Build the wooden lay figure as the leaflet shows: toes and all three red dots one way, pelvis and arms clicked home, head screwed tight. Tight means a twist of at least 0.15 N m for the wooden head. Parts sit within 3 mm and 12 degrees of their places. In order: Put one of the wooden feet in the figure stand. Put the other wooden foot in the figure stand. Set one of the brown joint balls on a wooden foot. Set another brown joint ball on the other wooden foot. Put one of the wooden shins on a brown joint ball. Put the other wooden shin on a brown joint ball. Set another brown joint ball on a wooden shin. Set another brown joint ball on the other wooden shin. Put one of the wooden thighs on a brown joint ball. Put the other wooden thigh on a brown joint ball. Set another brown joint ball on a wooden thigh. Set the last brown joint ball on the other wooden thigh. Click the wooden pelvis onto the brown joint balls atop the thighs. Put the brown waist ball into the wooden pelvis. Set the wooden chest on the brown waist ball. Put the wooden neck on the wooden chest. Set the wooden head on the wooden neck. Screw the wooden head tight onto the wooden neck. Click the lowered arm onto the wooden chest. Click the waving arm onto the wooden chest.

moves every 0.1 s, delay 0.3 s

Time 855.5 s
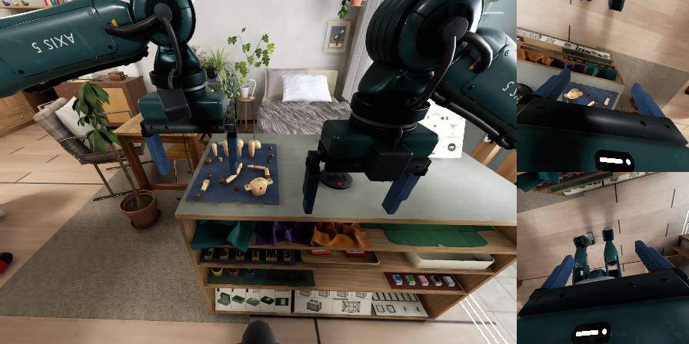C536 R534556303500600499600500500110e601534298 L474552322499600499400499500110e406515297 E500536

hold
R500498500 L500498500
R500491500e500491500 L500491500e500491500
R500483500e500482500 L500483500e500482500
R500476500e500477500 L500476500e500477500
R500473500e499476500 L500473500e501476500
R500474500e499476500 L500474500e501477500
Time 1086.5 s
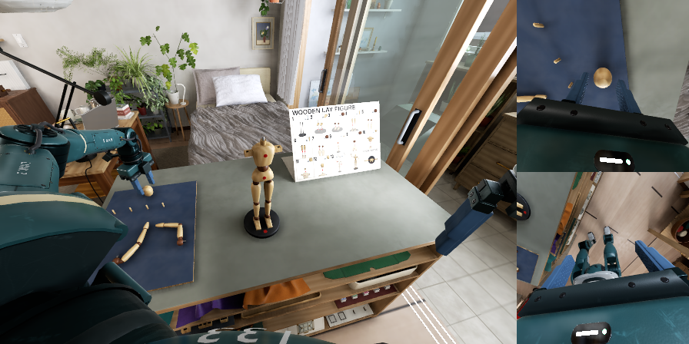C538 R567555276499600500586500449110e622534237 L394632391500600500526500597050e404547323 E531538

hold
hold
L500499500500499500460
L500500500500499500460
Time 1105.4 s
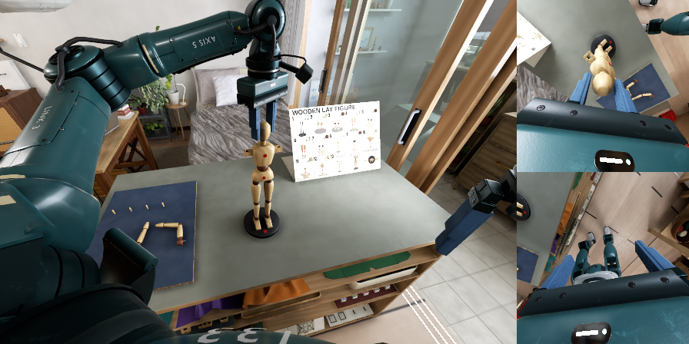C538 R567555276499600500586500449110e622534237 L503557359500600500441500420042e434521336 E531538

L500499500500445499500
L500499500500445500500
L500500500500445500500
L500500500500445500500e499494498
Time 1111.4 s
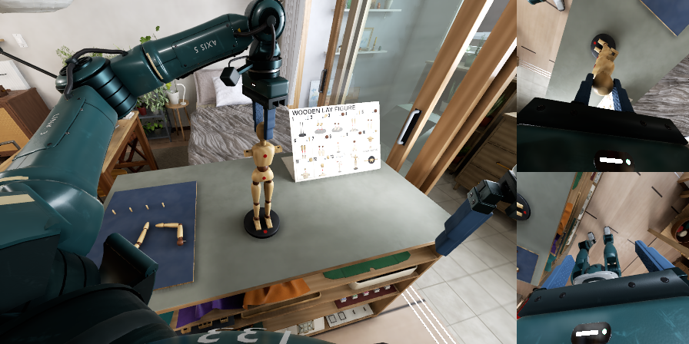C538 R567555276499600500586500449110e622534237 L503557359500600500449500586038e435525337 E531538

L500501500500481500500
L500502500500460500500
L499501500500448500500
L499500500499446500500
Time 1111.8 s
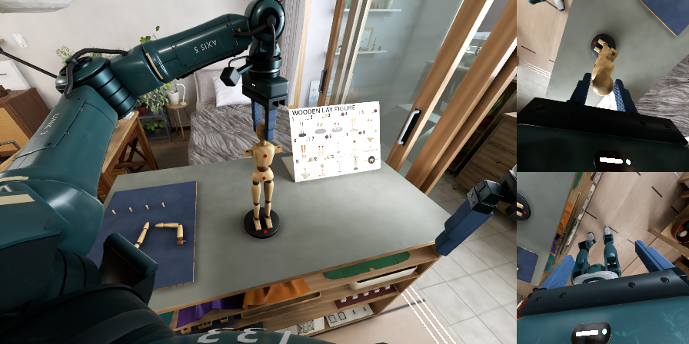C538 R567555276499600500586500449110e622534237 L503557359500600500449500586042e435525337 E531538

L500500500499445500500e498494498
L501500500500444500500
L501499500500444500500
L500500499500445499500
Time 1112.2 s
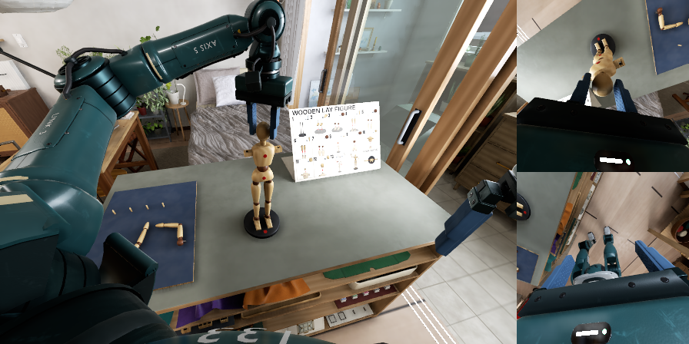C538 R567555276499600500586500449110e622534237 L503558359500600500406500535042e435525337 E531538

L500500500500445499500
L500500500499445500500
L500499500499444500500e499494498
L500500500500444500500
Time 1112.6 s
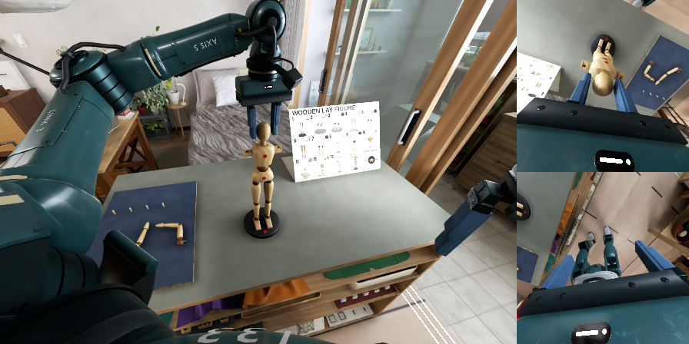C538 R567555276499600500586500449110e622534237 L503558359500600500410500456042e434523336 E531538

L500500500500445500500
L500500500500445499500
L500499500500445499500e498494498
L500500500500445500500
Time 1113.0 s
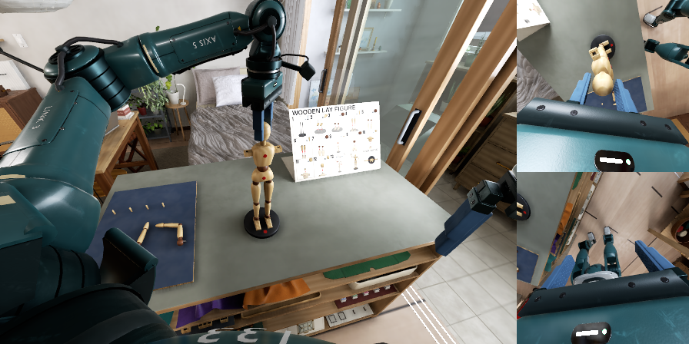C538 R567555276499600499586500449110e622534237 L503558359500600500470500405042e434521336 E531538

L500500500500444500500
L500500500500444500500
L500500500499445500500e498494497
L500499500499445499500
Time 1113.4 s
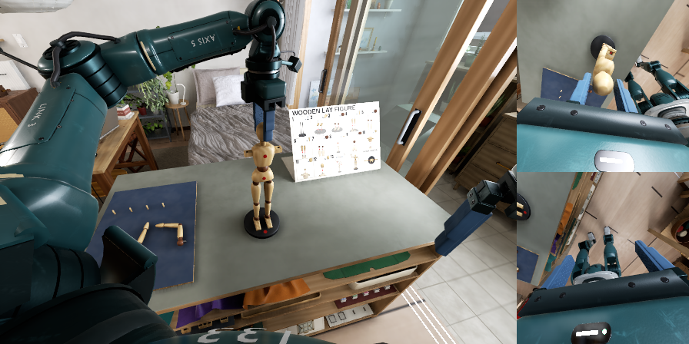C538 R567555276499600500586500449110e622534237 L503558359500600500548500412042e434519335 E531538

L500499500500445500500
L500500500500445500500
L500500500500445500500
L500500500500445500496e499493497
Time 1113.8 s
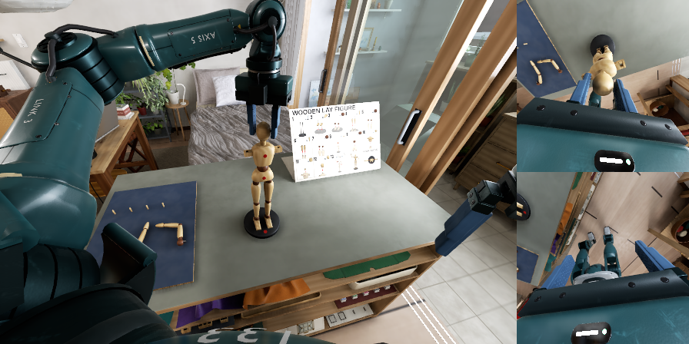C538 R567555276499600499586500449110e622534237 L503557359500600500597500475042e433517334 E531538

L500500500500444500500
L500499500500446499500
L500500500500463499500
L500500500499484500500
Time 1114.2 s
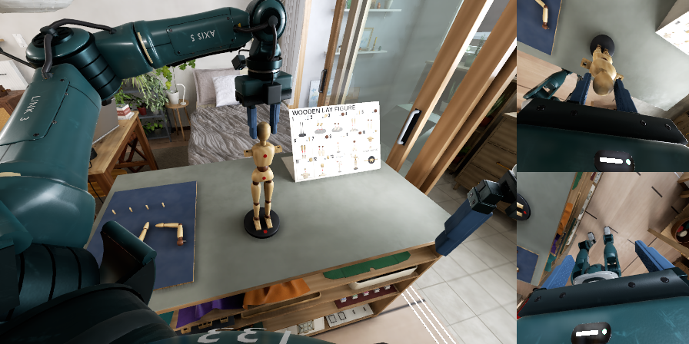C538 R567555276499600500586500449110e622534237 L503558359500600500585500553042e434515334 E531538

hold
L500500500500500500462
hold
hold
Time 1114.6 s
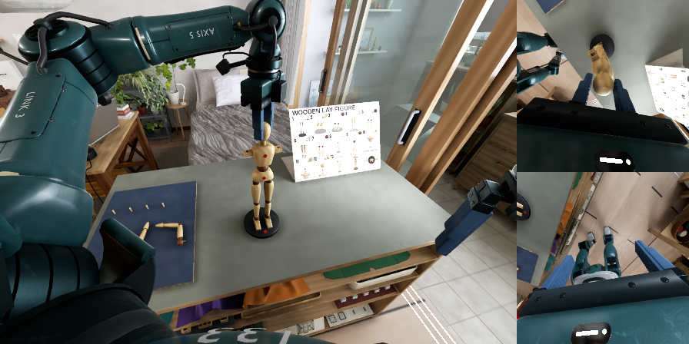C538 R567555276499600500586500449110e622534237 L503557359500600500546500589038e433514333 E531538

hold
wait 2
L500500500500523500500
L500500500500545500500
L500500500501555500500e500503501
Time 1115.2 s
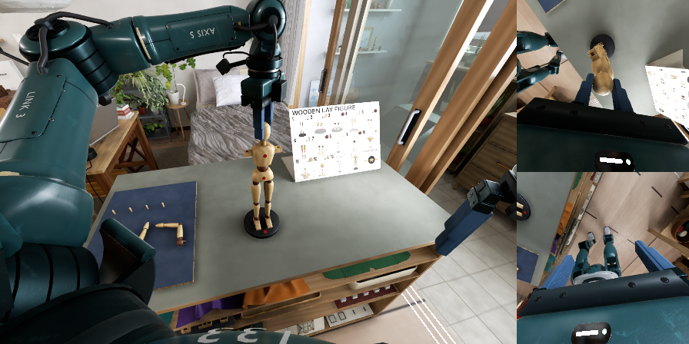C538 R567555276499600500586500449110e622534237 L503557359500600500545500589033e433514333 E531538

L500500500501556500500
L500500500501555500500
L500501500500555500500
L500501500501555500500
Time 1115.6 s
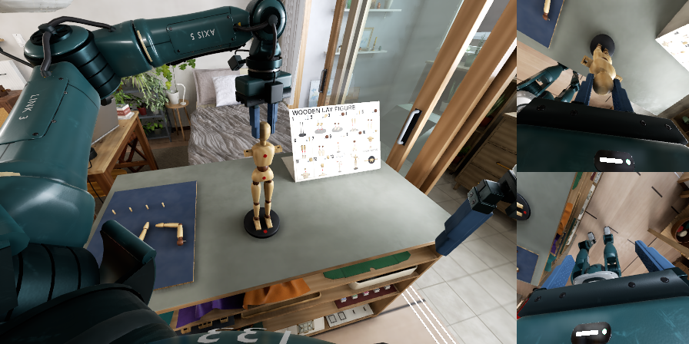C538 R567555276499600500586500449110e622534237 L503557359500600500589500546033e434515334 E531538

L500501500501556500500e500502501
L500501500500556500500
L500501500500555501500
L500501500500555501500
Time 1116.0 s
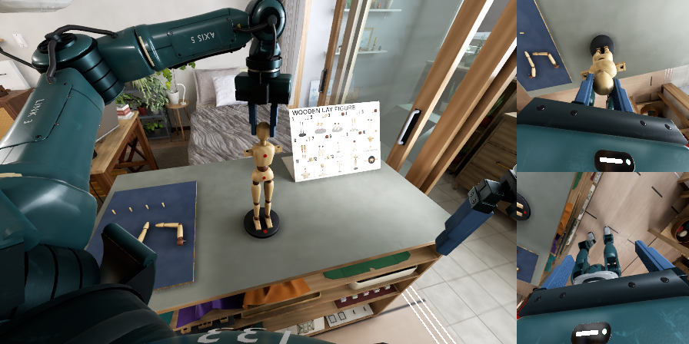C538 R567555276499600500586500449110e622534237 L503557359500600500595500467033e434518335 E531538

L500501500501556501500
L500501500501555500500
L500501500501555500500e500503501
L500502500501555500500
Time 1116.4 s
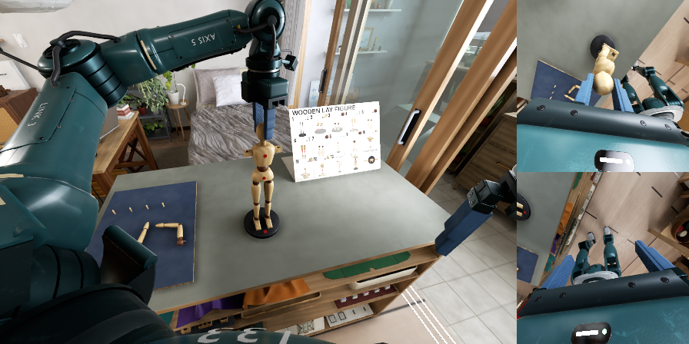C538 R567555276499600500586500449110e622534237 L503557359500600500541499409033e434519335 E531538

L500502500501556500500
L500502500501556501500
L500502500501555501500
L500502500501555500500e499502500
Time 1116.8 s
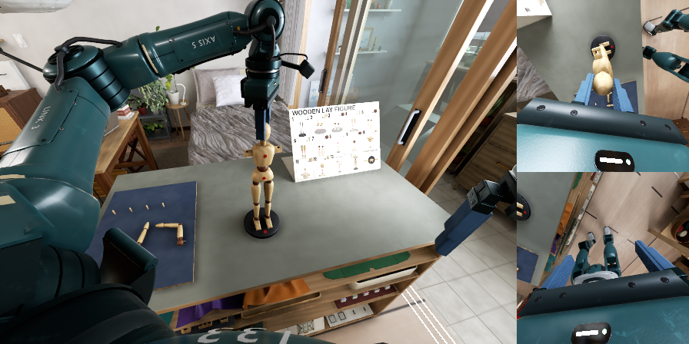C538 R567555276499600500586500449110e622534237 L503558359501600500463500407033e434521336 E531538

L500502500500556500500
L500502499500556500500
L500502499500556500500
L500502500500556501500
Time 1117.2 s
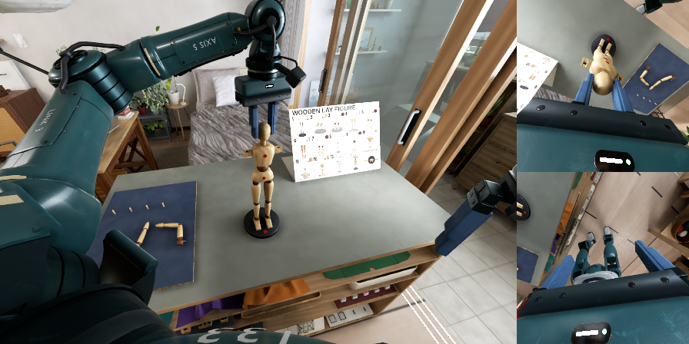C538 R567555276499600500586500449110e622534237 L503557359500600500407500463033e434523336 E531538

L500502500500555501500e499502500
L499503500501555500500
L499503500501552501500
L499503500500533501500
